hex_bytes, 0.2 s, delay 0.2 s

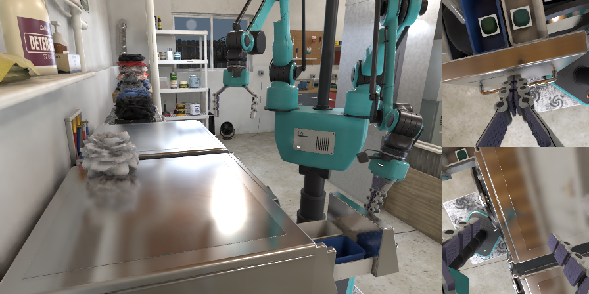R 46 192 1009, -5 98 -17, -97 0 25, 116. L 419 411 741, -25 97 -7, -26 0 97, 0. Camera 1385, 0 28 96, 100 0 0

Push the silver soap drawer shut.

7FF7FC7FF8008008000008667F5818800800800FFF
